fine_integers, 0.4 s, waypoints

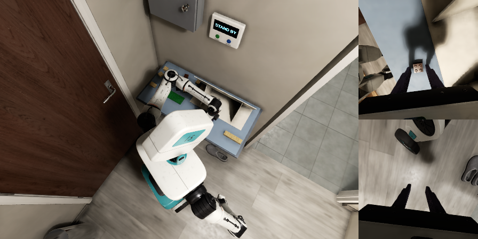R 190 -340 440, 0 0 -100, 87 50 0, 50. L 427 130 900, 0 0 -100, 98 19 0, 49. Base. Camera -14 -182 2128, 21 34 -92, 82 -57 -2
18991,-34017,44008,-15722,-27188,27,5001,42715,13043,90007,19975,24213,17,4948,0,0,0

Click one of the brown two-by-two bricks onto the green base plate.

19029,-34012,44029,-15739,-27212,-71,5002,42666,13358,89367,20013,24232,-1,5248,0,0,2
